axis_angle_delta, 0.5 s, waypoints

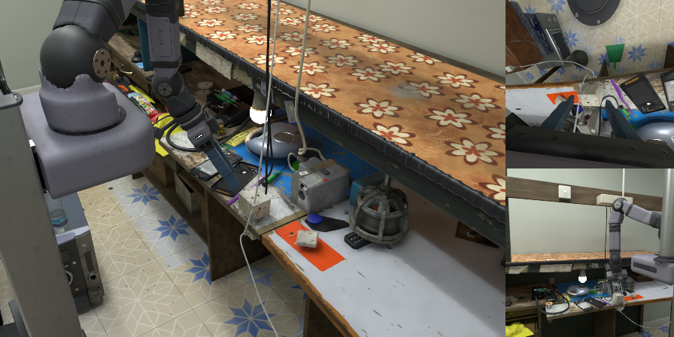R 389 70 119, 38 -34 -86, 42 89 -17, 74. Camera -134 -799 787, 47 70 -54, 83 -56 0

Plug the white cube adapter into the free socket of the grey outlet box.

position: 2.7 0.7 -0.6; rotation: 0.09 -0.19 -0.98 33.8
